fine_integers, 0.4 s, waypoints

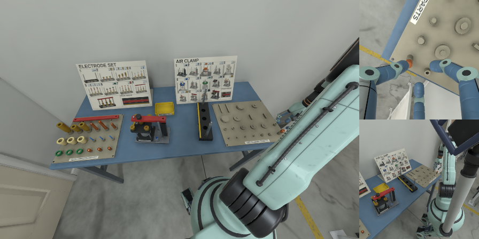R 138 -503 970, 0 1 -100, 96 -29 0, 39, tips 0 -27 146, 24 14 146, -24 14 146. Base. Head -24 54. Camera 38 180 1520, 53 -24 -81, -41 -91 0
13843,-50314,97028,-25115,-18715,-129,3886,0,-2721,14633,2351,1396,14645,-2406,1380,14605,0,0,0,-4194,9485

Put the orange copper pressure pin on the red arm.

12164,-52047,94023,-25590,-18146,19,3888,0,-2775,14631,2376,1397,14655,-2412,1388,14600,9,-11,-3,-4192,9485
